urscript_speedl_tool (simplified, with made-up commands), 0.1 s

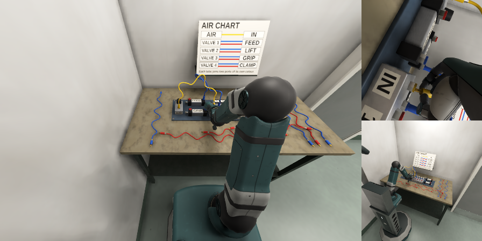R 232 553 623, 61 42 67, -73 -3 69, 0, tips 10 38 104, 19 57 107, 6 45 63. Base. Head 0 49. Camera 1473, 0 75 66, 100 0 0

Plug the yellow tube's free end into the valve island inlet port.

speedl(in_tool([-0.005, -0.003, -0.005, -0.09, -0.25, 0.32]), a=5)
rq_move(255)
set_thumb([0.000, 0.000, 0.000])
set_index([0.000, 0.000, 0.000])
set_middle([0.000, 0.000, 0.000])
set_base([0.000, 0.000, 0.00])
set_head([0.00, 0.00])
